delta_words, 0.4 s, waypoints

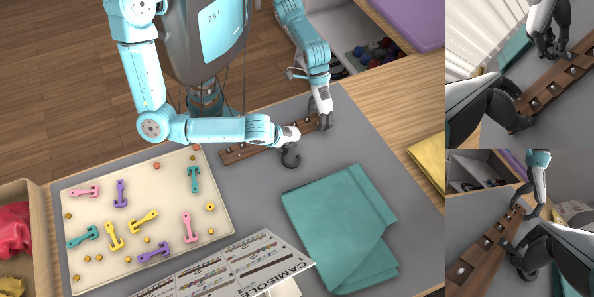R 160 866 486, 4 100 -1, 93 -3 35, 4, tips 15 34 123, 16 61 124, 7 45 63. L 274 864 591, 0 100 0, -38 0 92, 50, tips 15 -15 124, 21 -79 125, 4 -80 125. Base. Camera 880, -4 87 49, 100 5 0

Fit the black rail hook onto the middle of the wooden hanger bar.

R right 0 open 15t500488501i499509501m500498509 L right 0 tipaway 0 close 15t501466491i500524495m500512498
